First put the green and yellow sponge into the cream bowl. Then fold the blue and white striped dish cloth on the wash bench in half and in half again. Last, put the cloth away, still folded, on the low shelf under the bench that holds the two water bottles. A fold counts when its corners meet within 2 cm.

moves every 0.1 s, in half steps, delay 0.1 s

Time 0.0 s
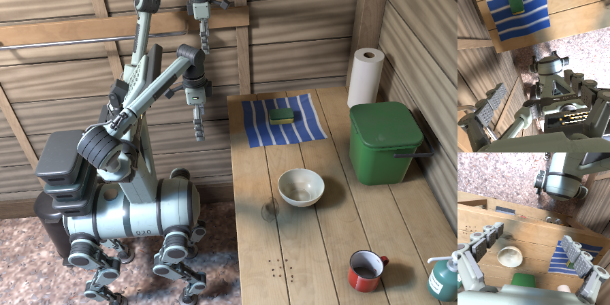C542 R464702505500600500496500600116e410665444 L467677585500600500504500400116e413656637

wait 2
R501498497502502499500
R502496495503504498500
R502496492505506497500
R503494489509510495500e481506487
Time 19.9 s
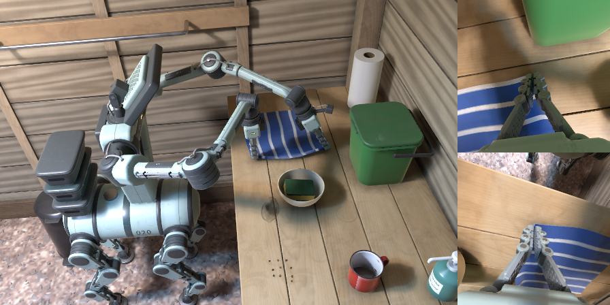C542 R504763536505600505489496599003e465703456 L570763543548588497506493400002e472705595

R502500451500498504500e480504468 L502500451
R500500475499498503500 L502498476497502499500
R501498493 L501500493
R502500499498500501500
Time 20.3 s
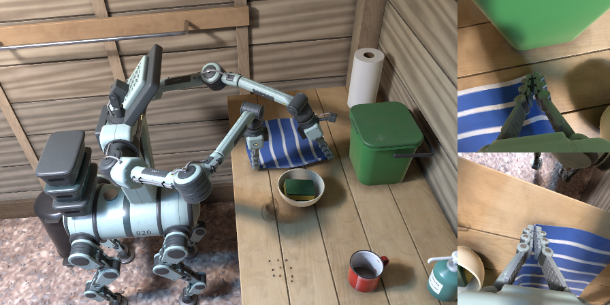C542 R505763525501600506487494599003e461705448 L570762532548588494504490401002e471710586

hold
hold
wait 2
L501500502
hold
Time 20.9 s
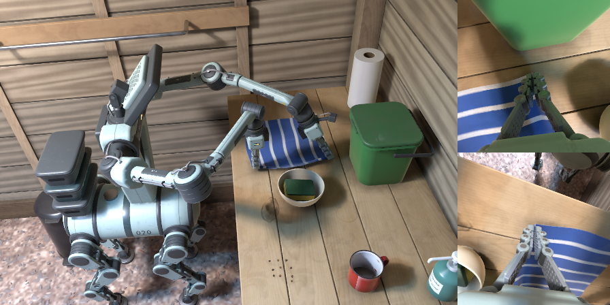C542 R505763525501600505487495599003e461705448 L570763532548587493504490401002e472709586

hold
hold
hold
R498476517500502500500 L498480517501500502500
R498452538503506501500 L495458537503500505500
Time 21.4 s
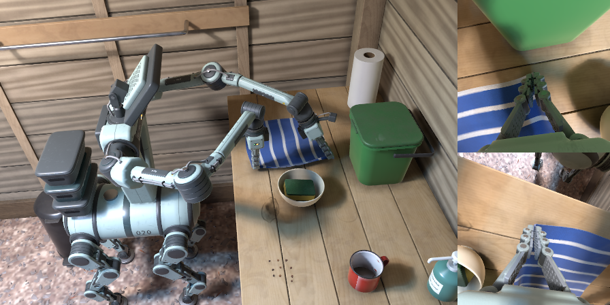C542 R505761526501600505487495599003e461704449 L570761534548588494504490401002e471708587

R497440557503506501500 L494444554502502508500
R498442565503506501500 L492444564502502508500
R496450575501506502500e518466561 L493452577501502506500
R494460584501506502500e518468568 L492460585501500506500
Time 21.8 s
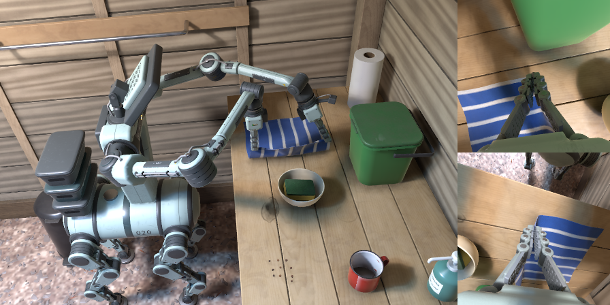C542 R504750538501600507492493599003e464699457 L569750546544590494503492400002e471704593

R493472589503506501500e517476571 L492472587501500506500
R493482589503504501500e517484571 L492484587501502506500
R494494591503504501500e518492573 L492494592501502506500
R490504593503506501500e516496574 L493502593501500506500e489490559
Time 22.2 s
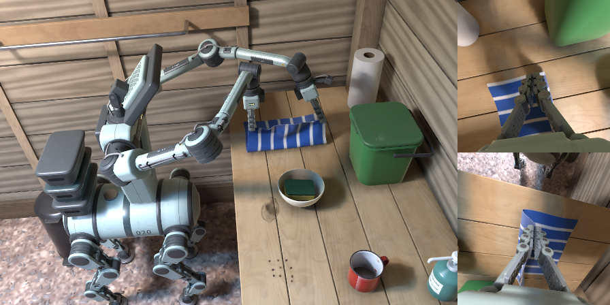C542 R503744558500600508496492600003e468693474 L567745565540592495503493400002e469698608

R492516592504506500500e513502573 L494514591504500507500
R493526589504504500500e511506569 L493524586504502507500
R492540580503504501500 L495538581501502506500
R493550570503506501500 L495550574501500506500
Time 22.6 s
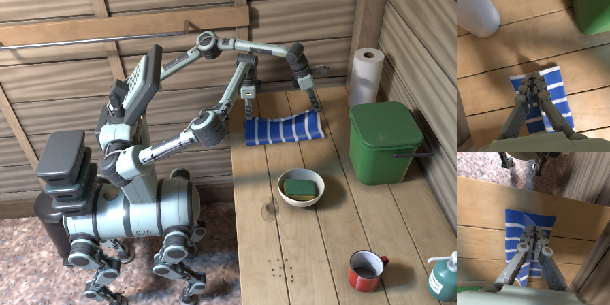C542 R500750580499600510500490600003e472694495 L565750588535594496502495400002e467698625

R495554556504506500500 L497554557504500507500
R496554541504506500500 L498552542504500507500
R496552530 L498548533503500505500
R498544524503504501500 L499544526502500503500
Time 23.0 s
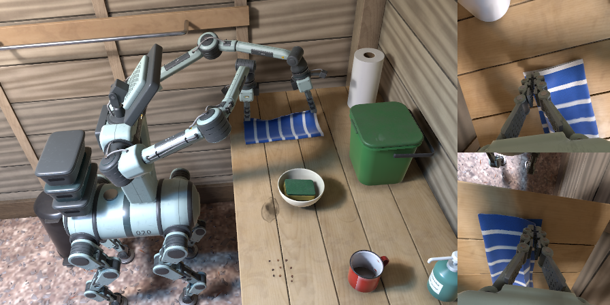C542 R499760590499599511504489599003e474699501 L565760597531595498502497400002e467702630

R498526513 L500524512
R499506503502500499519 L500506504501500502520
hold
hold
